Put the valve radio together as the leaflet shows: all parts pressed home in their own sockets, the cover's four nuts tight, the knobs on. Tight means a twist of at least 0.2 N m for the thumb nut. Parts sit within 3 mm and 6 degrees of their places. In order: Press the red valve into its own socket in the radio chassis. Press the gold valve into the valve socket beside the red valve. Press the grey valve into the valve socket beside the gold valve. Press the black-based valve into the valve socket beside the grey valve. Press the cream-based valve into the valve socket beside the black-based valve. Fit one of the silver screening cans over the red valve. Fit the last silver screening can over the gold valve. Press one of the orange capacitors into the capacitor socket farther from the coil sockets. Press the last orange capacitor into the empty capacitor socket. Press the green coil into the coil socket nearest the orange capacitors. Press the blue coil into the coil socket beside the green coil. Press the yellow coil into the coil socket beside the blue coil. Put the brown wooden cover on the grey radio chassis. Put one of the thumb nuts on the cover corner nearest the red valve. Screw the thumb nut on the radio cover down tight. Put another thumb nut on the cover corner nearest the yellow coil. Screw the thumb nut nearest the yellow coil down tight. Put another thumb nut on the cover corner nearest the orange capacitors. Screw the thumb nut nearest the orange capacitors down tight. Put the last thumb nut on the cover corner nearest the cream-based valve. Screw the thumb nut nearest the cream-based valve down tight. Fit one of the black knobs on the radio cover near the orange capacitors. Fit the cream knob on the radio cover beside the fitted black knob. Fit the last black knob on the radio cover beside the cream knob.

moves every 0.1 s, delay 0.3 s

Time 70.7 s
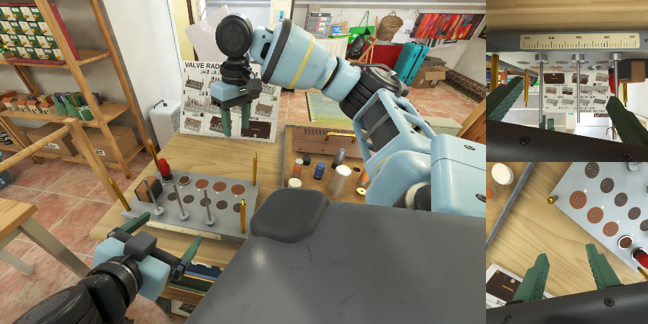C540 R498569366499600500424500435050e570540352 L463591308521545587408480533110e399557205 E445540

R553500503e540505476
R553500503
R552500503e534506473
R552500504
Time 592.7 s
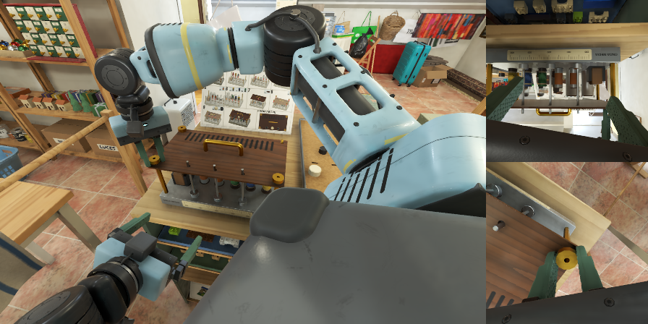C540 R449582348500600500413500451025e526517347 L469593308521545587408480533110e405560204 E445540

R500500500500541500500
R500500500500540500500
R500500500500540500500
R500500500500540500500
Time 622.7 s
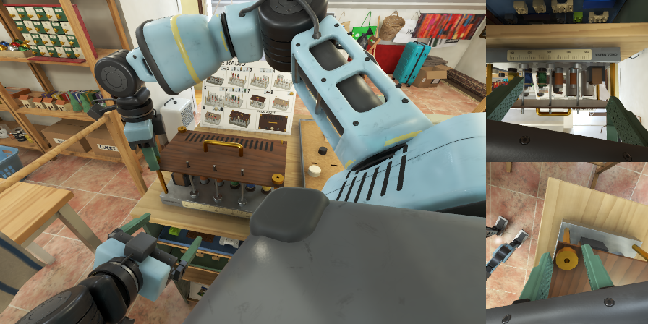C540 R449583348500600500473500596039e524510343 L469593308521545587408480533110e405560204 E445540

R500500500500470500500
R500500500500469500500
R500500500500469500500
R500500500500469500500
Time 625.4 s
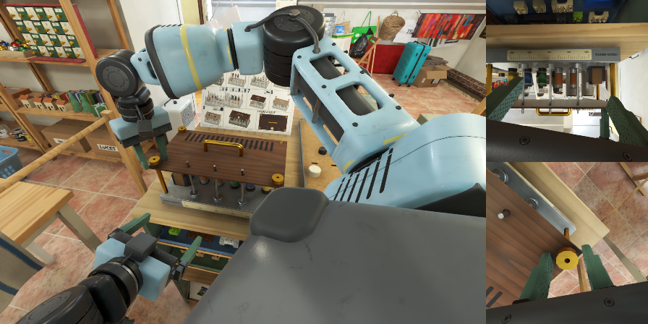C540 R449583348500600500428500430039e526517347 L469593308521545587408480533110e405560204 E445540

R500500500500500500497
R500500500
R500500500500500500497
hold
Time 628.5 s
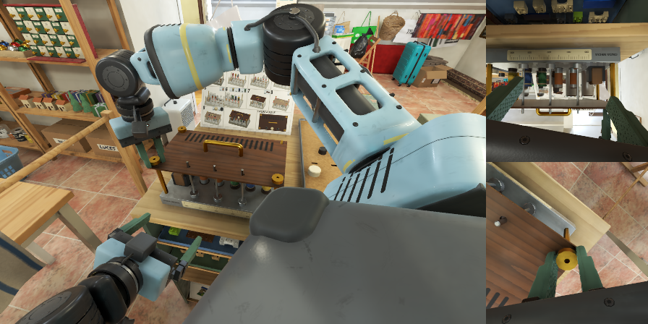C540 R449583348500600500418500443025e526516347 L469593308521545587408480533110e405560204 E445540

R500500500500537500500
R500500500500537500500
R500500500500537500500
R500500500500537500500
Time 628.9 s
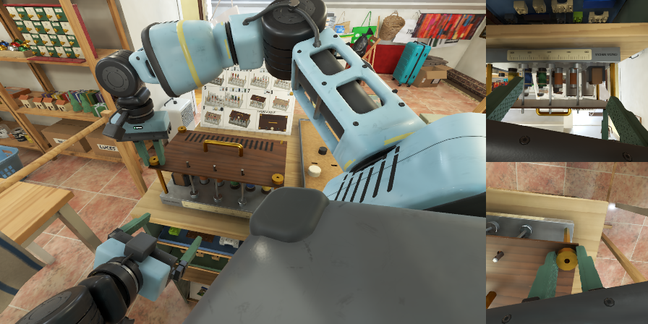C540 R449583348500600500400500494025e525514346 L469593308521545587408480533110e405560204 E445540

R500500500500537500500
R500500500500537500500
R500500500500537500500
R500500500500537500500
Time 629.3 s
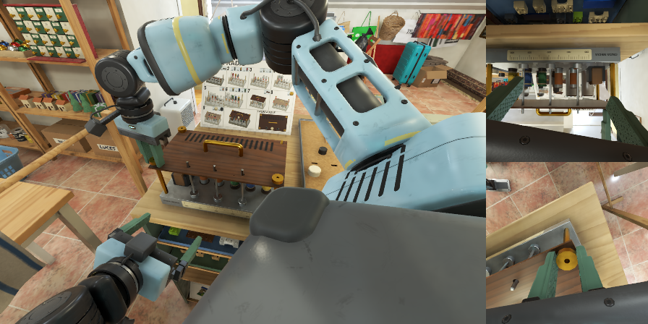C540 R449583348500600500412500548025e525511344 L469593308521545587408480533110e405560204 E445540

R500500500500537500500
R500500500500534500500
R500500500500520500500
R500500500500507500500
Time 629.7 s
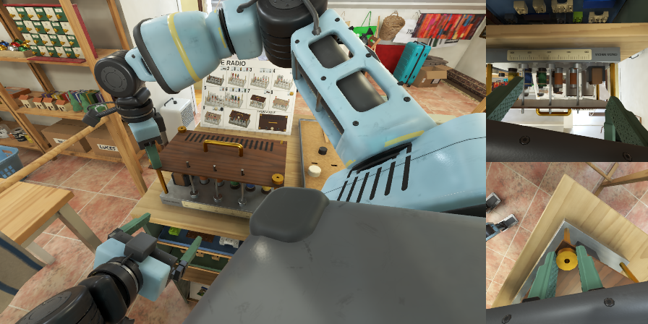C540 R449583348500600500450500587025e524508342 L469593308521545587408480533110e405560204 E445540

hold
hold
R500500500500500500514
hold
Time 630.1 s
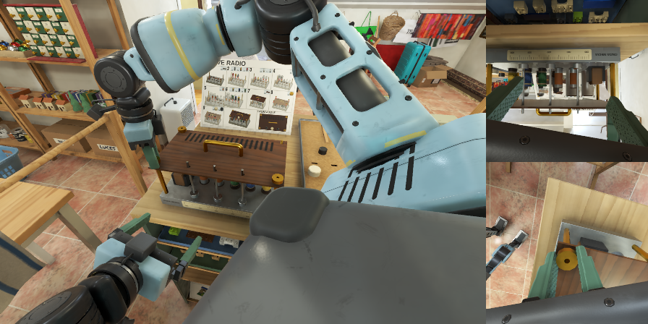C540 R449583348500600500473500596025e523506341 L469593308521545587408480533110e405560204 E445540

hold
hold
hold
hold
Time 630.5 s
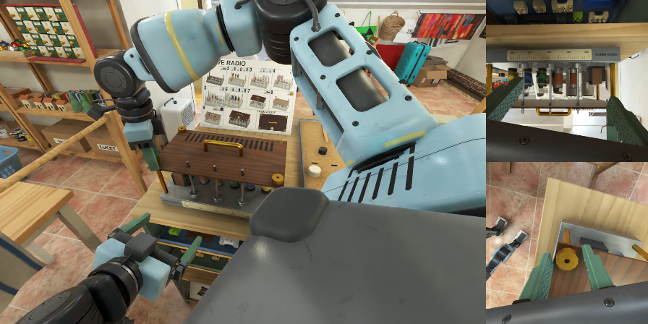C540 R449583348500600500474500596039e523506341 L469593308521545587408480533110e405560204 E445540

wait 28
R500500500500508500500e502505504
R500500500500514500500
R501500501500510500500
hold
hold
hold
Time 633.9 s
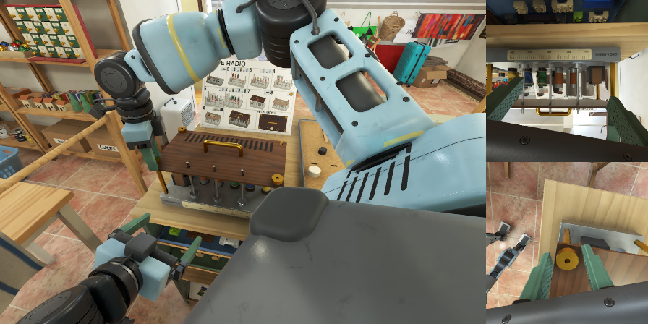C540 R449583348500600500484500599039e523508342 L468594308521545587408480533110e405560204 E445540

R500500500500500500497
hold
R500500500500500500497
hold
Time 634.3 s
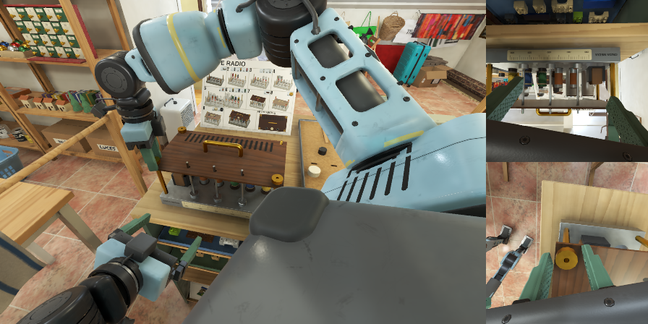C540 R449583348500600500486500599039e523507342 L468594308521545587408480533110e405560204 E445540

R500500500500500500497
hold
R500500500500500500497
hold
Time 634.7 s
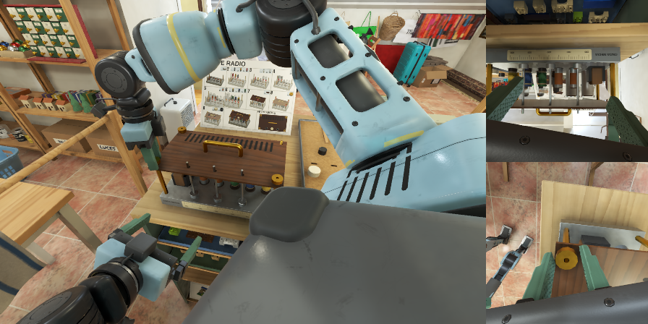C540 R449583348500600500486500599031e523507342 L468594308521545587408480533110e405560204 E445540

R500500500500500500497
hold
R500500500500500500497
hold
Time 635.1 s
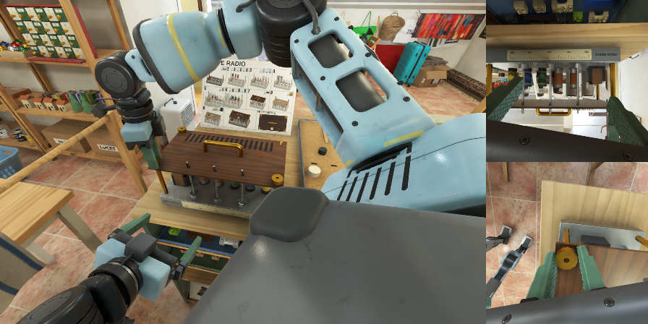C540 R449583348500600500486500599025e523507342 L468594308521545587408480533110e405560204 E445540

R500500500500500500497
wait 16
R500500501
R500500501499501500500
R500500502
hold
hold
R500500502500500500515
hold
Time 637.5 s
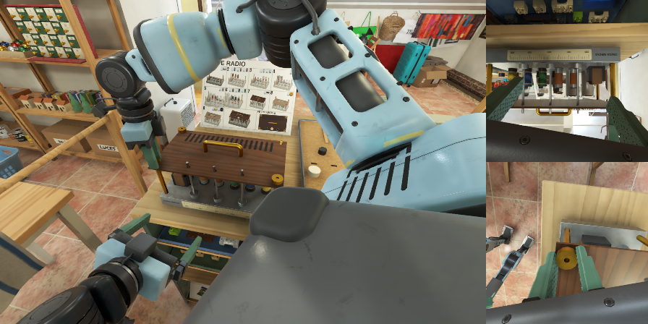C540 R449583348500600499487501599025e523508342 L468594308521545587408480533110e405560204 E445540

R500500501
hold
hold
hold
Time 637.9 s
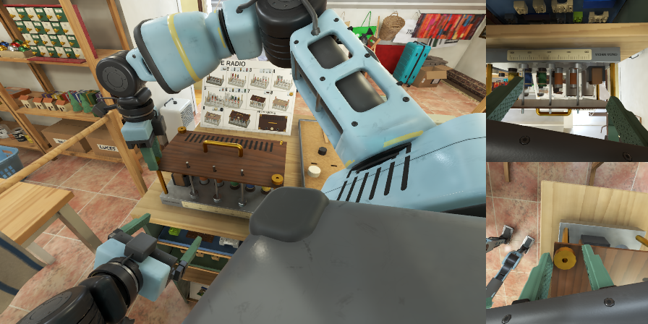C540 R449583349500600499487501599040e524508342 L468594308521545587408480533110e405560204 E445540

hold
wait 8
R499499498501494500500
R499499498501485500500e501509504
R499499498501471500500e503515508
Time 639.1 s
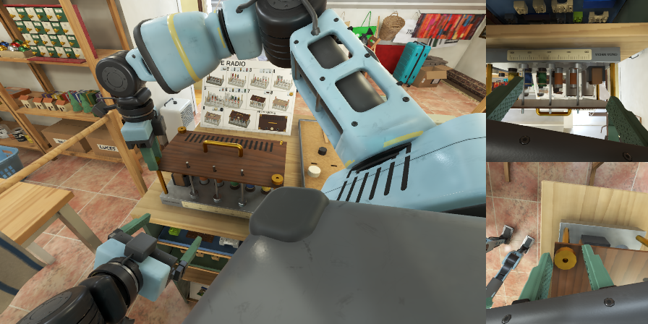C540 R449583349500600499487501599040e523508342 L468594308521545587408480533110e405560204 E445540

R501501500500460499500
R500499500500455500500e504516509
R500501500500453500500
R500501501500453499500
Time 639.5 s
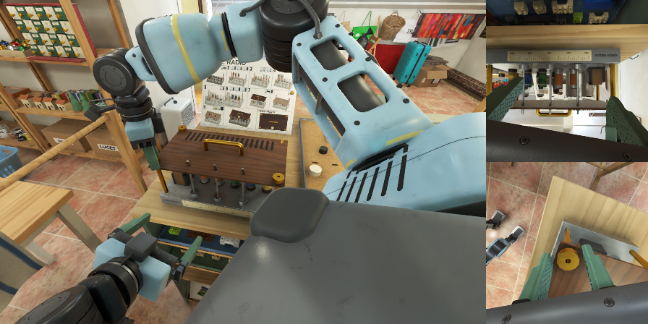C540 R449581348500600500457500590040e525510343 L469593308521545587408480533110e405560204 E445540

R500500500500453499500e500508504
R500501500500453500500
R500501501500453500500
R500502500500453499500
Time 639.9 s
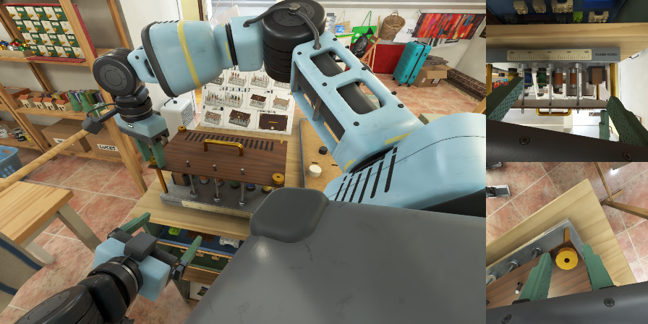C540 R449582348501600501409500542040e525515346 L469593308521545587408480533110e405560204 E445540

R500499500500453500500
R500500500500453500500e501508503
R500500500500453499500
R500500500500454499500
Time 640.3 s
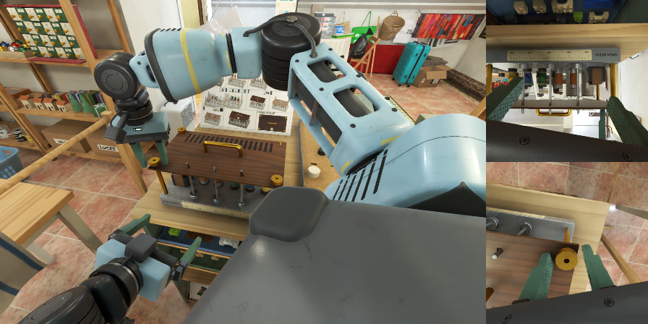C540 R443582349500600501404501473040e520518349 L463593309520545587407480532110e401560205 E445540

R500499500500453500500
R501501500500453500500
R500500500500456499500e500507502
R499500500500472499500
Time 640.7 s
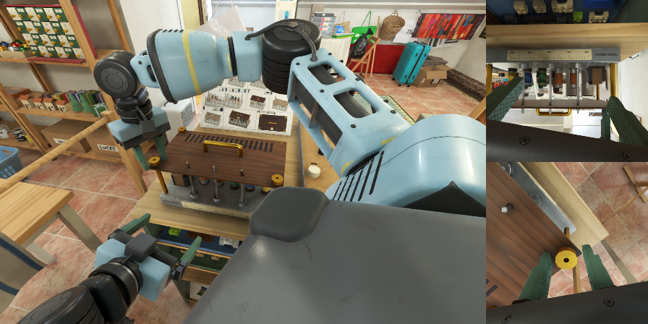C540 R449583348500600501442501418040e526521348 L468594308521545587408480533110e405560204 E445540

hold
R500501500
hold
hold
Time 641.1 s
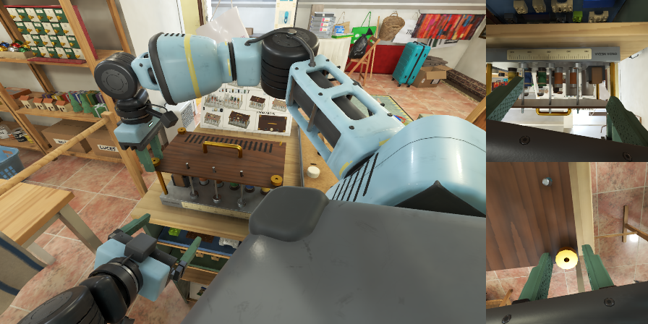C540 R443583349500600501491501400040e520523351 L463594309520545587407480532110e401560205 E445540

hold
R500500500500500500497
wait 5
R500500500500500500497
hold
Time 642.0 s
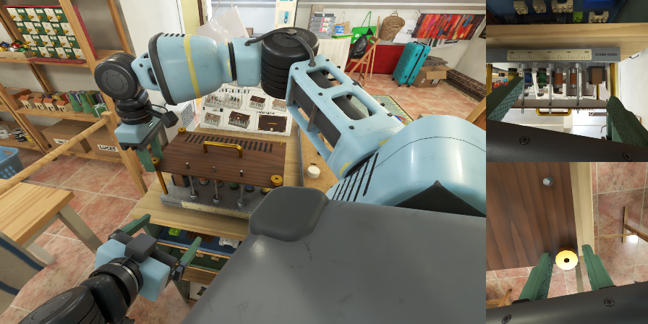C540 R443583349500600501490501400037e520523351 L463594309520545587407480532110e401560205 E445540

R500500500500500500497
hold
R500500500500500500497
hold
